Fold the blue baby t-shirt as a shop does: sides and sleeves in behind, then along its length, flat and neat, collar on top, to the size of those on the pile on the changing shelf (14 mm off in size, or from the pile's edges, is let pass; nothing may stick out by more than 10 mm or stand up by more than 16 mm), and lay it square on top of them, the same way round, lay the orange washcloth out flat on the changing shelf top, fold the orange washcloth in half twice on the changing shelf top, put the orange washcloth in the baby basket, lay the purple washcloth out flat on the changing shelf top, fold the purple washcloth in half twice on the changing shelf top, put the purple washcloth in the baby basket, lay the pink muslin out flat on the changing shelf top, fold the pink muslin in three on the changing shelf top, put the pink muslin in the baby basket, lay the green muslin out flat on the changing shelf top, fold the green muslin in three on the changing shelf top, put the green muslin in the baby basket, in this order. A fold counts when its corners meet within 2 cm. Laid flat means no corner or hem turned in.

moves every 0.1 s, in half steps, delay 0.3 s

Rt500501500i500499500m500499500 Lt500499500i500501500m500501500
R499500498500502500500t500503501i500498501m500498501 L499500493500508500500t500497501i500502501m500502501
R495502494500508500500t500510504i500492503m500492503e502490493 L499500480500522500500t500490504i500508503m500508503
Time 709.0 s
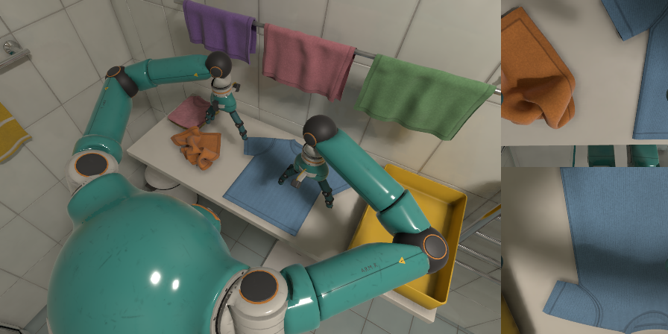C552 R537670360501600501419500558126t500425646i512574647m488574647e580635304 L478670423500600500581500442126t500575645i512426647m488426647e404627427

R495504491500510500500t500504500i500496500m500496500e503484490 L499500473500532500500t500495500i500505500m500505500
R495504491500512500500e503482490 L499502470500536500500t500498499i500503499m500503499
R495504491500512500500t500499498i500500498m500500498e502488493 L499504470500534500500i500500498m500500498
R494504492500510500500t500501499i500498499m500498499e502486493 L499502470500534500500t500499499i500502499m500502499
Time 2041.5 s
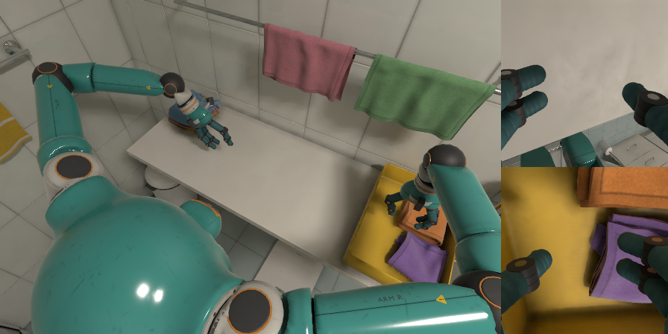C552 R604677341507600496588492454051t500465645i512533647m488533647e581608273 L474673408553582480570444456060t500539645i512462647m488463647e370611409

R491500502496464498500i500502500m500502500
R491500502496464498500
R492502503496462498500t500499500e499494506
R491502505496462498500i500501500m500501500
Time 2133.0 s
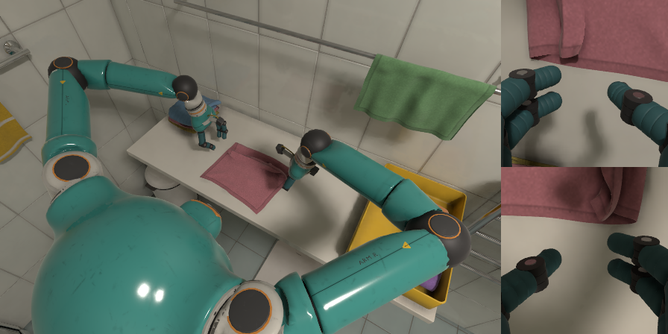C552 R530681378488596526553484583035t500473646i512526647m488526647e575614303 L469680418527596504448518417036t500527646i512474647m488474647e379610412

R488514540467508503500t500505499i500497499m500497499
R490514536468508502500t500502500i500498500m500498500
R493518533468508502500t500503499i500497499m500497499
R492520529470506501500t500499500i500500501m500500501
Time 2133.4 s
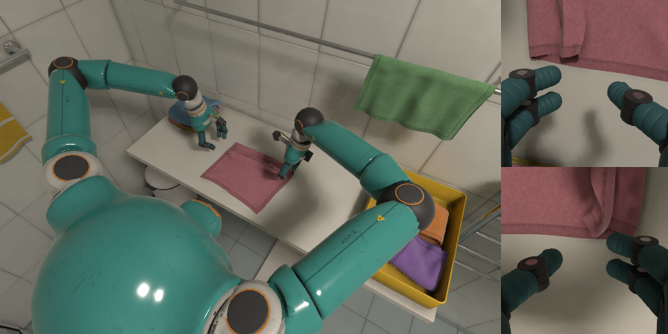C552 R528683388486599504558505581033t500474646i512525647m488525647e564616321 L469680418526596504448518417036t500527646i512474647m488474647e379610413

R493522523481504502500
R495524519
R500528513
R499526508
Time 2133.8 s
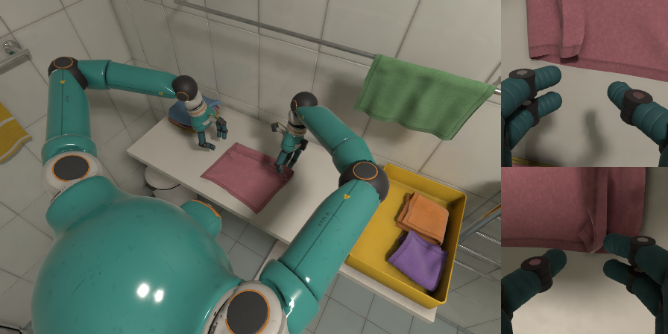C552 R526686394484597482562524575029t500477645i512523647m488523647e551620333 L469680418526596504448518417036t500527646i512474647m488474647e379610412

R499522506
R500516503
R500512500
R500510500
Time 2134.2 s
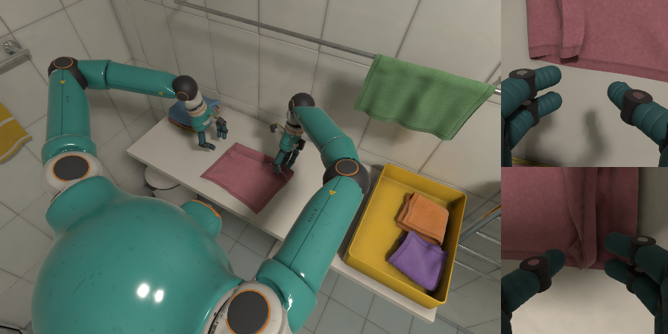C552 R525692397483597481562525574030t500476645i512523647m488524647e548624335 L469680418527596504448518417036t500527646i512474647m488474647e379610412

R500508500
R500506500
hold
hold
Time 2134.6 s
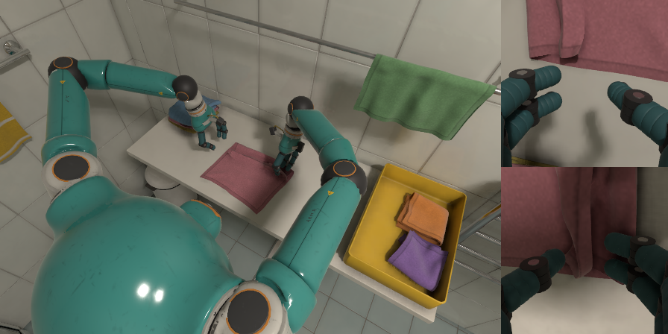C552 R526694397484597481562525574030t500476645i512523647m488524647e548625335 L469680418527596504448518417036t500527646i512474647m488474647e379610412

hold
R500500500498500501500t500501500i500497499m500497499
R499500498497500502500t500505499i500494498m500494498
R498500497495500504500t500500501i500499499m500499499
R498500497495500504500t500503499i500497499m500497499
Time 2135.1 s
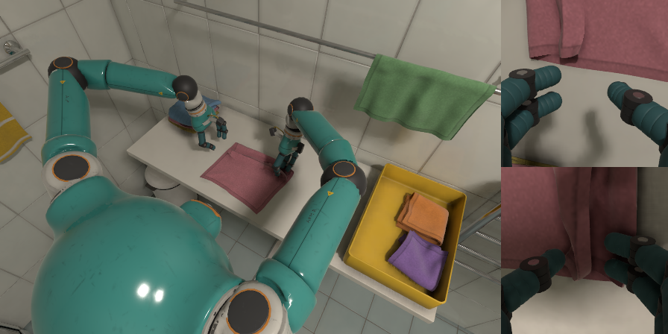C552 R526695397483597481562525574030t500476645i512523647m488523647e548626336 L469680418527596504448518417036t500527646i512474647m488474647e379610412

R499500498495500504500t500502501i500499501m500499501
R499500498495500504500t500502499i500500501m500500501
R499500498495502504500t500506498i500497499m500497499
R498500497495500504500t500504500i500495500m500495500
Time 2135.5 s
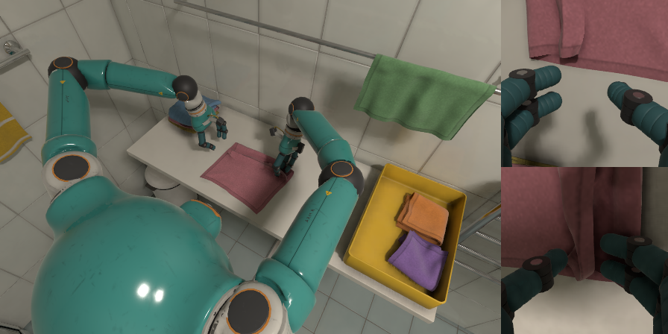C552 R525695396481596478561529574024t500479645i512520646m488520646e546627336 L469680418527596504448518417036t500527646i512474647m488474647e379610412

R498500497495500504500
Rt500502502i500497501
R499500498499500498500t500503500i500496500m500496500
R499498498503500495500t500504499i500497499m500497499
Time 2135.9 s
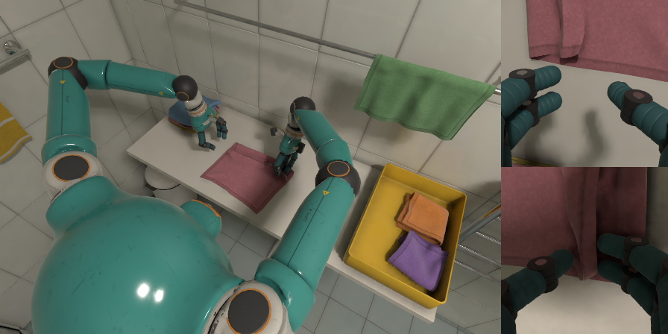C552 R525695396478594475561533572016t500484644i512516646m488516646e545628337 L469680418527596504448518417036t500527646i512474647m488474647e379610412

R498496497508500494500t500509497i500493498m500493498
R499496496508500494500t500512495i500490497m500491497
R498498497508500494500m500492497
R498498497508500494500t500506497i500494498m500494498
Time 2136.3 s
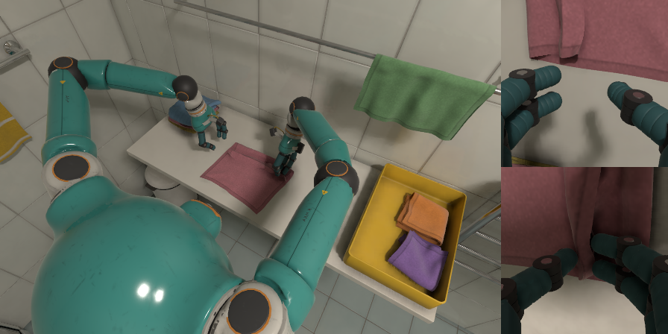C552 R524694395480595476561532572008t500487645i512512646m488512646e547626336 L469680418527596504448518417036t500527646i512474647m488474647e379610412

R498498497508500494500i500495498m500496499
R499498498508500494500
Rt500505498
Rm500498499
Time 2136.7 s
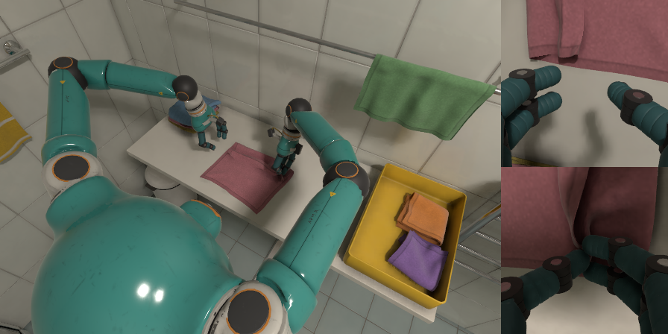C552 R524694395484597482563524574000t500495641i512506645m488505643e550624334 L469680418527596504448518417036t500527646i512474647m488474647e379610412

Ri500494498
Rm500497499
R499500498
hold
hold
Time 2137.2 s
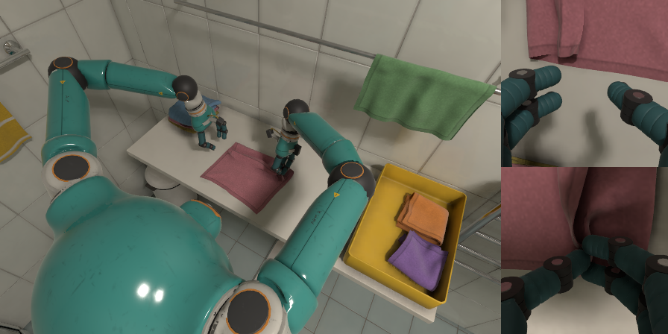C552 R524694395487598484563521575000t500496642i512506645m488504643e551623333 L469680418527596504448518417036t500527646i512474647m488474647e379610412

Rt500505498
R500498500503500500500
R501492502511500494500
R503486500521500488500
R502482499527500486500
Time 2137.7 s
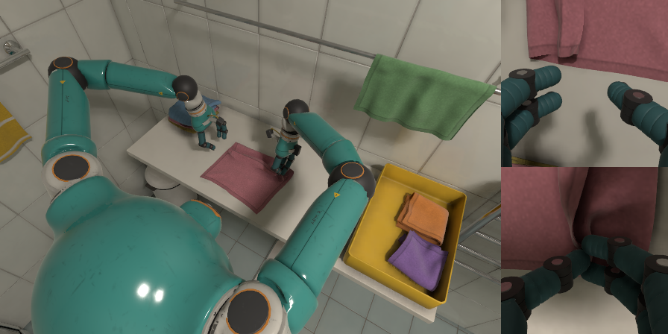C552 R524694394486598485563520575000t500496642i512506645m488504644e551623333 L469680418527596504448518417036t500527646i512474647m488474647e379610412

R500480497527500486500i500493497
R502482499527498486500e523464474
R503482500526498487500
R502480503521500491500
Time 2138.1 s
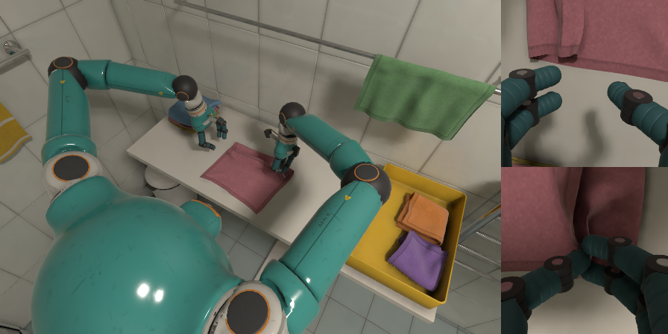C552 R524691395495600500564503577000t500496642i512506645m488504644e556619329 L469680418527596504448518417036t500527646i512474647m488474647e379610412

R504482502516500495500
R505482503513500497500
R505484503510498497500
R507482505512498496500
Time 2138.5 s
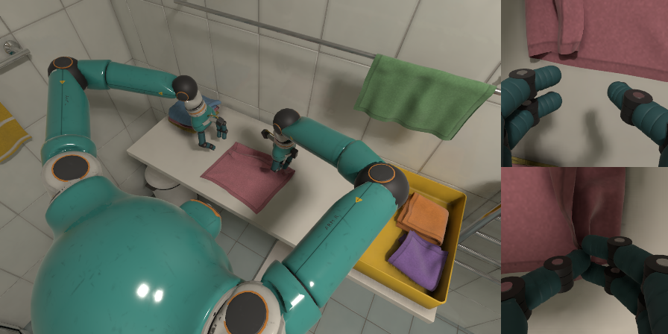C552 R525687395503598517563484576000t500496642i512506645m488504644e560613324 L469680418527596504448518417036t500527646i512474647m488474647e379610412

R507484505512500496500
R505490503
Rt500505498
hold
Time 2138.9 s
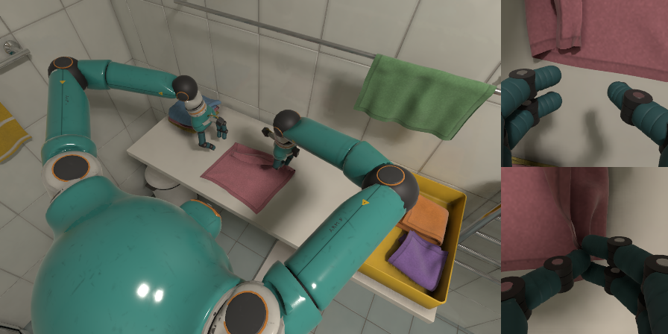C552 R526683397506596527561475575000t500496642i512506645m488504644e563610321 L469680418527596504448518417036t500527646i512474647m488474647e379610412

Rm500496499
hold
hold
hold
Rt500506497
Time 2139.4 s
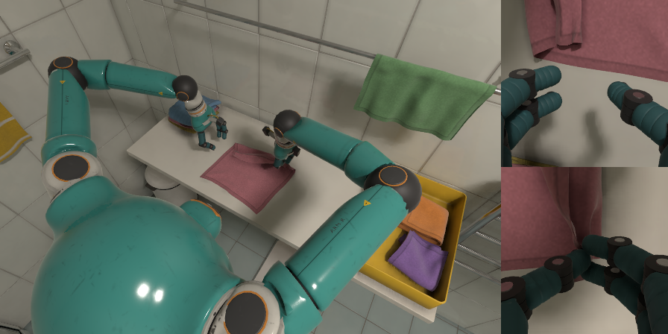C552 R527682397507596528561474574000t500496642i512506645m488503644e563609320 L469680418527596504448518417036t500527646i512474647m488474647e379610412

L504502502t500499500i500501500m500501500
L523510507499500506500
L544518511497500510500
Rt500506498 L558522512497498512500t500495499i500503499m500503499
L554522513497498512500t500499500i500501500m500501500
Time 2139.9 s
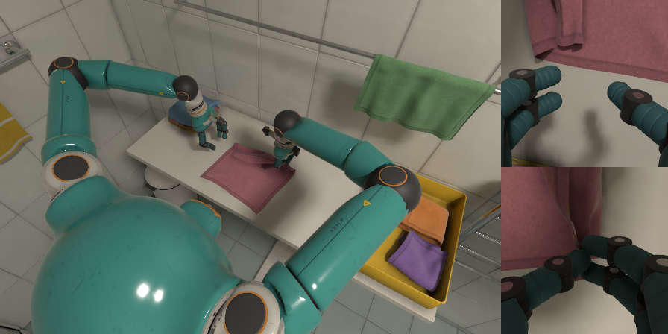C552 R527682397507596528561474575000t500496642i512506645m488503644e563609320 L470681418525597503448517416035t500526646i512475647m488475647e382611413

L533514507e550504509
Ri500492497m500496498 L510504503500500503500
Rt500506497m500495498
hold
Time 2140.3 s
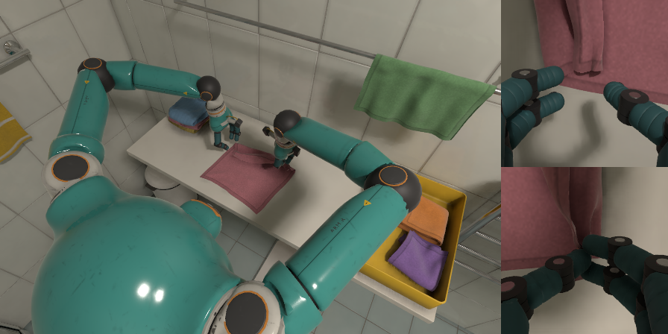C552 R527682397507596528561474575000t500496642i512507645m488503644e563609320 L480685420517598501447510416031t500524645i512476646m488476646e394614417

hold
Ri500492496
hold
L500500500
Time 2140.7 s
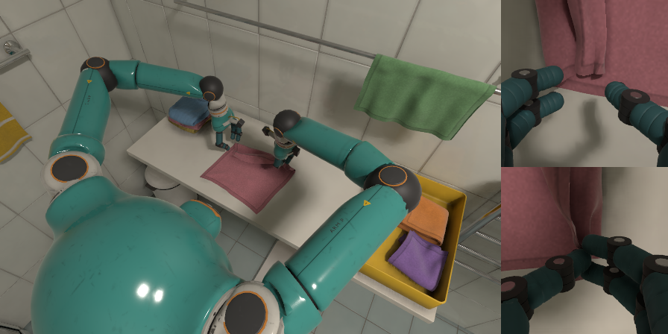C552 R527682397507596528561474575000t500496643i512507646m488503644e563609320 L481685420517599501447510416032t500525646i512476647m488476647e397613417

L506502501497498502500t500499500i500501500m500501500
L523512500492496512500
L537520496485494520500
L540522496483492524500t500495498i500504499m500503499
L536520497483492524500t500499500i500501500m500501500
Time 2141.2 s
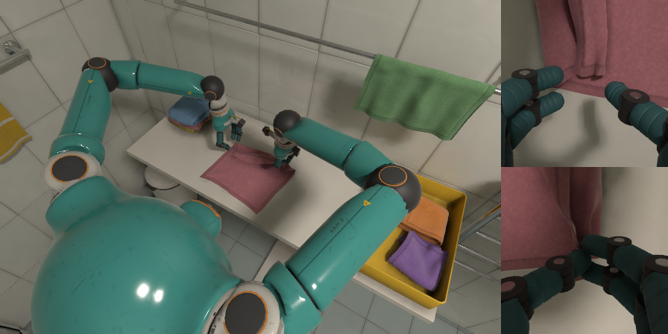C552 R527682397507596528561474575000t500496643i512506646m488503644e563609320 L481686421515599500448508415031t500525646i512476647m488476647e397613417

L524518498483492524500t500496499i500503499m500503499
L514518499485492522500t500501501i500500501m500500501
L507514499492496512500t500498500i500502500m500501500
L502514499t500501501i500500501m500500501
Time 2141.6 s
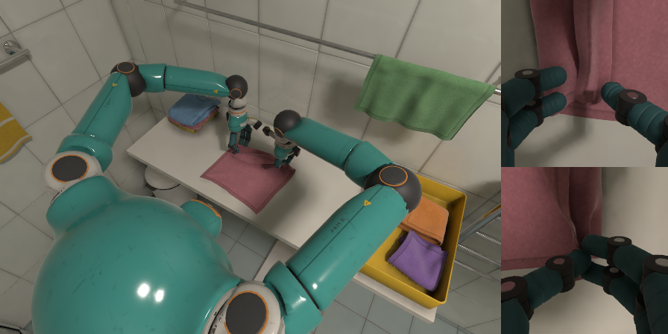C552 R527682397507596528561474574000t500496643i512506646m488503644e563609320 L489691419496599486454486412026t500522645i512478646m488478646e418619417

L500512500m500501500
L500512500t500501500
R500500500 L500510500
L500508500
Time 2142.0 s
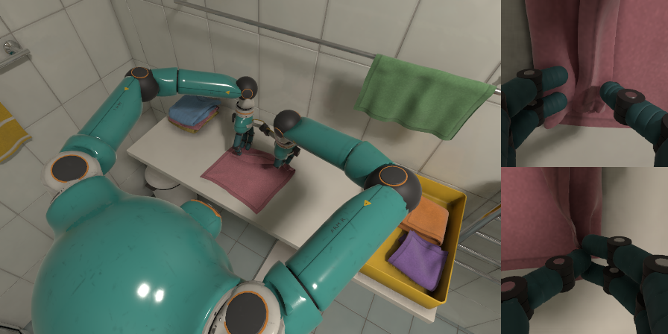C552 R527682397507596528561474575000t500496643i512506646m488503644e563609320 L490693419491598482456480412026t500521645i512479647m488479647e423621416

hold
hold
L499500498498500501500t500499500i500502499m500502500
L499500498497500502500t500498500i500503499
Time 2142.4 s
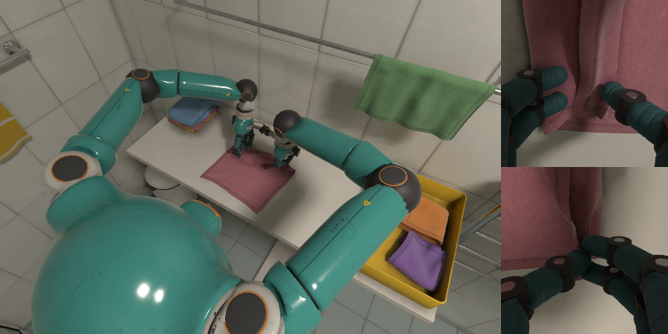C552 R527682397507596528561474575000t500496643i512506646m488503644e563609320 L490695419491598482456480412026t500522645i512479647m488479647e423622416

L500500497494500502500t500494498i500506498m500505499
L500500497494500502500t500499500i500501500m500501500
L499500498494500502500t500497499i500502499m500503499
L498500497t500499501i500501501m500502500
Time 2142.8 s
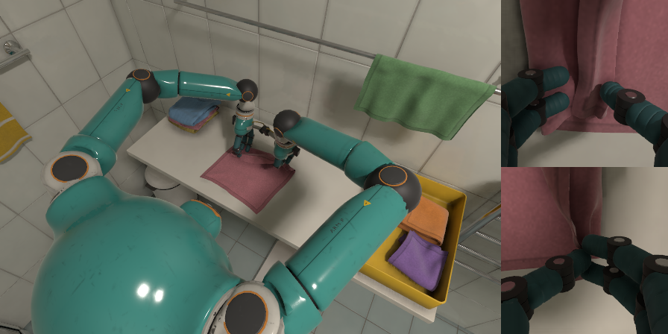C552 R527682397507596528561474575000t500496643i512506646m488503644e563609320 L490695419490598481456478413023t500520645i512481646m488481647e423622416

L498500497497498502500t500497501i500503501m500503501
L499500498495498504500t500497501i500503501m500503501
L499500498494500502500t500500501i500501500m500499500
L499500496496500501500t500496499i500503499m500503499
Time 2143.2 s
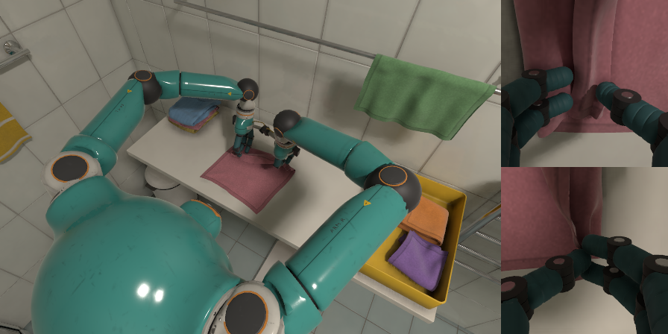C552 R527682397507596528561474575000t500496643i512506646m488503644e563609320 L490695418488597477457474413016t500517645i512484646m488484646e424623416

L499498498500500500500t500497500i500504500m500504500
L499498498506500498500t500496498i500503499m500503499
L499498498508500497500t500498500i500502500m500502500
L499498496508500497500t500498499m500502499
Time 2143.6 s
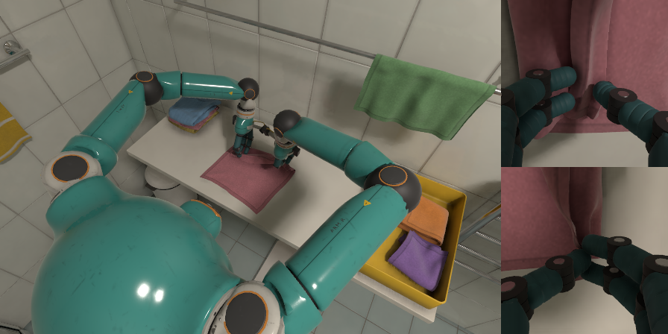C552 R527682397507596528561474575000t500496643i512506646m488503644e563609320 L489695417487596474458471414011t500514645i512486646m488486646e425624416

L500498497508500497500t500494498i500504499m500504499
L499498498508502497500t500497501i500504501m500504501
L499498498508502497500m500503501
L500498497508500497500t500498502i500504501m500503501
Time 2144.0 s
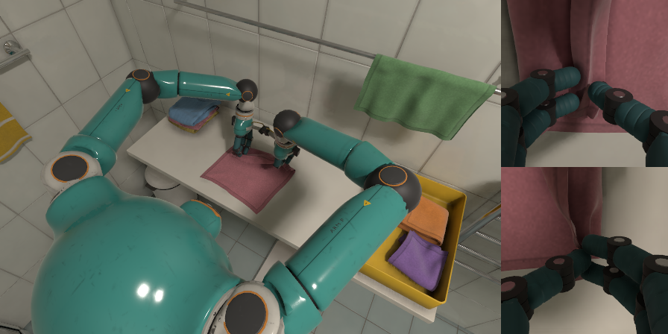C552 R527682397507596528561474575000t500496643i512506646m488503644e563609320 L489695417490597480457477413004t500510644i512489646m488490646e423622416

L499498498t500496501i500506500m500505500
Lt500495500i500506500m500505500
Lt500494500i500506500m500506500
Lt500495498i500504498m500503499
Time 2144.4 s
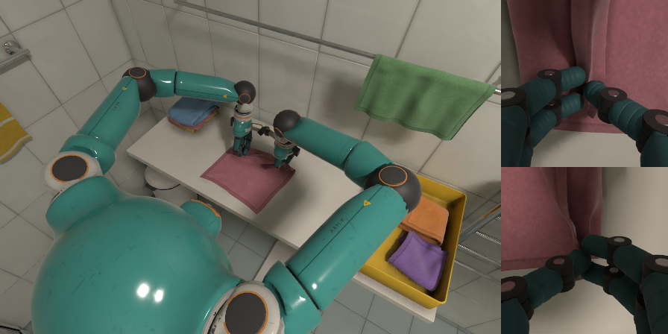C552 R527682397507596528561474575000t500496643i512506646m488503644e563609320 L489694417492598484456482412000t500507646i512494647m488494647e421621417

Lt500490495i500509496m500508496
Lt500485492i500513494m500512494
Lt500485492i500513494
hold
hold
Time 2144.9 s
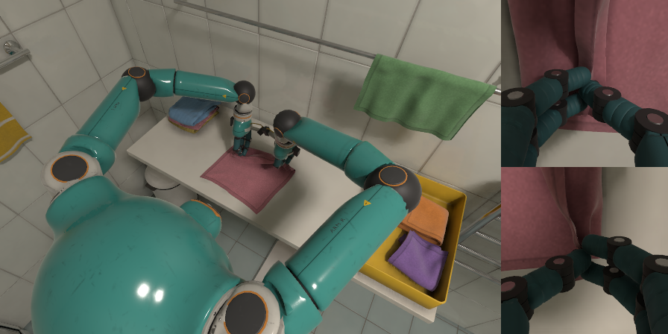C552 R527682397507596528561474575000t500496643i512506646m488503644e563609320 L489694417492598484456482412000t500503646i512498647m488497647e421621417

L498492501508502491500
L498482501516506482500
L496476501521506478500
L497480502521504478500e453474502
L498480504518504478500
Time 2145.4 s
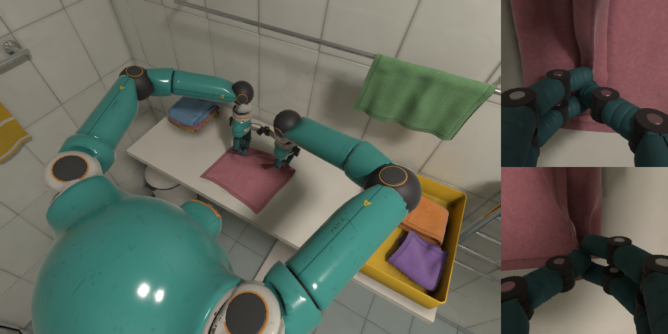C552 R527682397507596528561474575000t500496643i512506646m488503644e563609320 L489693417498600490454491412000t500503645i512498647m488498647e416619417

L499480506518506481500m500511495
L499482506515504483500
L502482509511502488500
L502482512510502490500t500503500i500497500m500498500
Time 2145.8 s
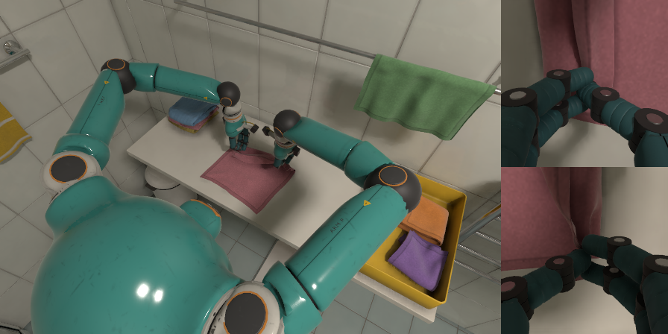C552 R527682397507596528561474575000t500496643i512506646m488503644e563609320 L489688418514599505451511414000t500503645i512499647m488498647e407614417

L506482513508500491500
L505482516508500491500m500499500
L505484516509500493500t500497499i500502499m500503499
L503490510506500495500t500493497i500505497m500505497
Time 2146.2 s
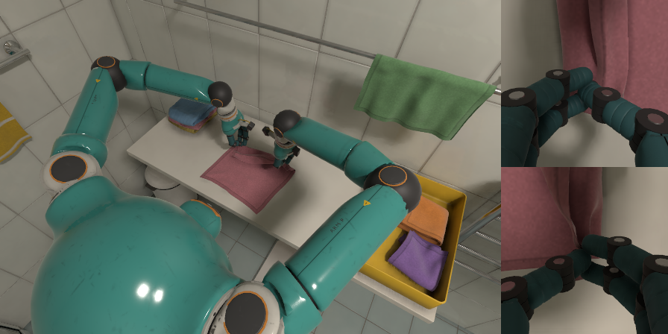C552 R527682397507596528561474575000t500496643i512506646m488503644e563609320 L490684421522597512451522415000t500505645i512497647m488496647e403613417

Lt500494498i500504498m500505498
Lt500496498i500503498m500503498
Lt500496498m500504499
Lm500503499
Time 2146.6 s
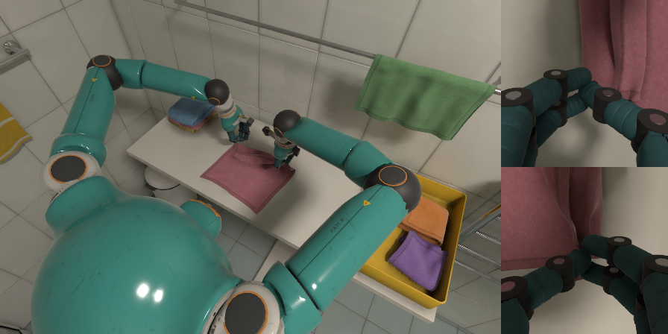C552 R527682397507596528561474575000t500496643i512506646m488503644e563609320 L491682423526595516452527417000t500504645i512497646m488497646e401612417

Lt500495497i500504498m500505498
Lt500495498m500504498
Lt500495498m500505498
Lt500494497i500505498
Lt500495497i500504498m500504498
Lt500496498
Lt500495498m500505498
Lt500493497i500505498m500506498
Lt500494497m500505498
Lt500495498i500504499m500504498
Lt500496498i500503499
Lt500497498m500503498
Lm500503499
Lt500495498i500504498m500504498
Lt500493497i500505498m500506498
hold
Lt500495498i500504498m500504498
Lt500497499i500503499m500503499
Li500502499
hold
Lt500498499i500502499m500502499
Li500502499
hold
Lt500497499
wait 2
Lt500498499
Li500501499m500502499
hold
R500500500501500502500 Li500502499
R503494500506496508500 L508500494497502500500t500500499i500500499m500500499
R507486499512494518500 L516498485493502498500t500501500i500499500m500499500
R510482497516492526500 L522494480490502497500t500511500i500490500m500490500
R512482498517492528500 L522494480492502499500t500509501i500495501m500495500
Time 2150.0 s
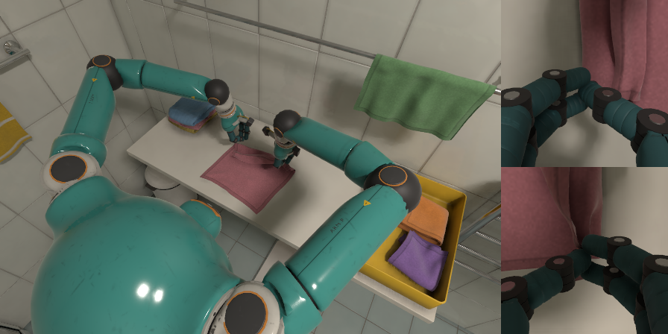C552 R527682397506596528562474574000t500496643i512506646m488503644e563609320 L491682423526595516452527417000t500504645i512496646m488496647e401612417

R510482500517490528500 L521494481493500498500t500510500i500490500m500490500
R508482501517490528500 L519494482493500498500t500514500i500485500m500485500
R507488499512494518500 L514496489493502498500t500513500i500486500m500486500
hold
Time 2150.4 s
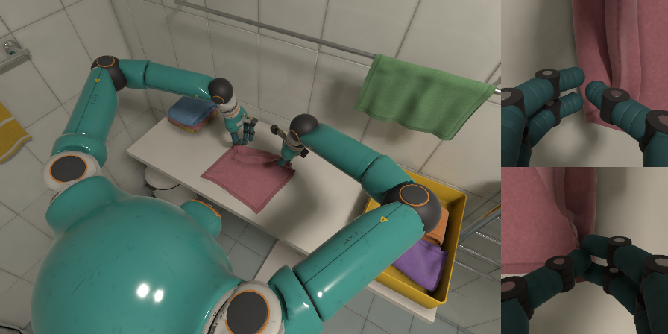C552 R528678397487591539561477575000t500496643i512506646m488503644e572614308 L495681419527596510451522416005t500512645i512490647m488490646e405613417

L500500500500500500500
Li500498500
hold
R500500500
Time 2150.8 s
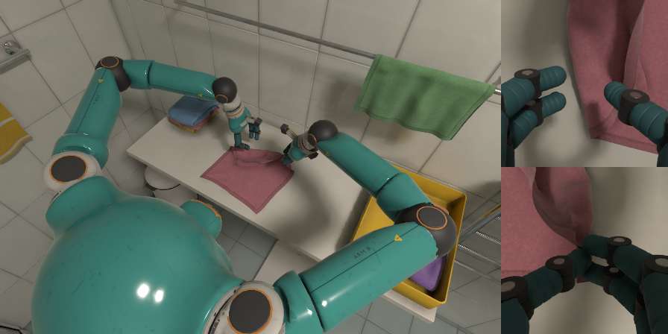C552 R529676397476586545561478576000t500497643i512506646m488503644e574616304 L498680416528596506451520415033t500526645i512476647m488476646e406613417

hold
hold
hold
hold
